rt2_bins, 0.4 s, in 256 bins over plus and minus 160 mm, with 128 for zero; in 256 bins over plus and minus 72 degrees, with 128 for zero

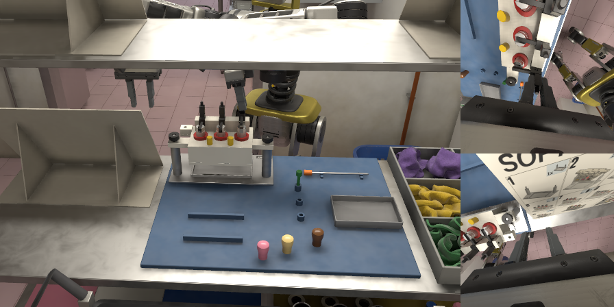R 493 -205 1111, 0 0 -100, 34 -94 0, 36. L 365 26 1089, -6 17 -98, -94 -34 0, 13. Base. Camera 1380 448 1637, -77 -35 -54, -40 91 -2

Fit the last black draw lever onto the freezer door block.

0 128 128 128 128 128 128 172 128 128 125 128 128 128 255 128 128 128
